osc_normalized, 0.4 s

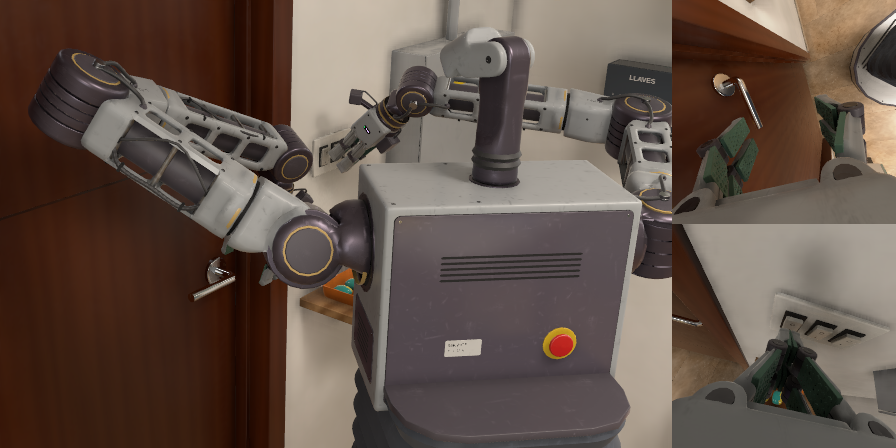R 659 97 346, 50 50 -71, 71 -71 0, 0. L 409 295 240, 29 20 -94, -69 -64 -35, 84. Camera -1156 426 923, 92 -16 -36, -16 -99 4

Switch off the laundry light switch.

[0.042, 0.043, 0.006, 0.000, 0.000, 0.000, 1.00, 0.000, 0.000, 0.000, 0.000, 0.000, 0.000, -0.51]
